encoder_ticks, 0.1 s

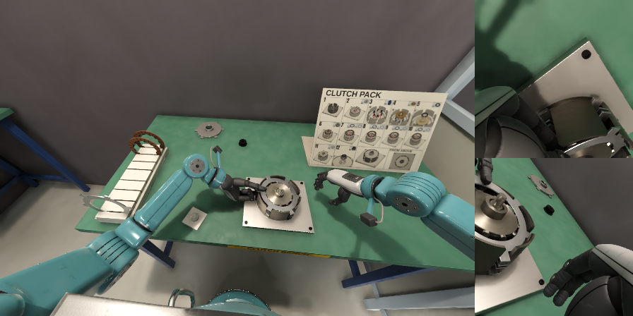R joints 22 61 -31 122 49 -52 15, 445 -246 67, 10 6 -99, 85 52 12, 40, tips 15 19 124, 23 74 125, 7 74 125. L joints 28 13 -31 94 71 -78 132, 433 -40 74, 4 -100 2, 18 2 98, 0, tips 15 -41 124, 16 -53 125, 7 -45 63. Torso joints 341. Base. Camera 136 8 546, 67 7 -74, 10 -100 0
2294,2736,1692,3437,2606,1456,2214,40,15,19,124,23,74,125,7,74,125,2370,2201,1691,3115,2859,1156,3550,0,15,-41,124,16,-53,125,7,-45,63,341,0,0,2048

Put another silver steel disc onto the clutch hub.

2293,2737,1692,3437,2606,1456,2214,40,15,19,124,23,75,125,7,75,125,2362,2201,1695,3113,2861,1165,3541,1,21,-62,115,20,-33,116,7,-45,63,341,0,0,2048
